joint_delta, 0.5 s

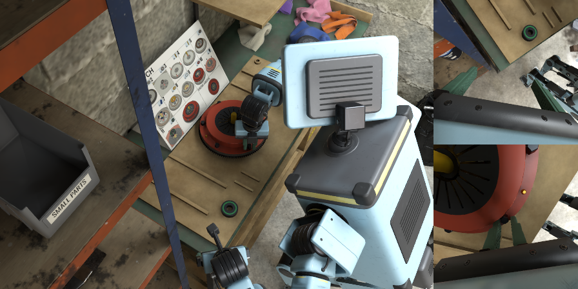R joints 137 17 -93 108 -77 87 -33, 430 -14 73, 0 0 -100, -84 -54 0, 21. L joints 149 115 -78 138 119 -93 -15, 289 398 154, 33 -35 -88, -72 -70 0, 110. Torso joints 300. Base. Camera 89 724 1237, 31 -48 -82, -84 -55 0

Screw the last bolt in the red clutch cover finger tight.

R477508524509485521105500 L500501499500500500500500 B500500500
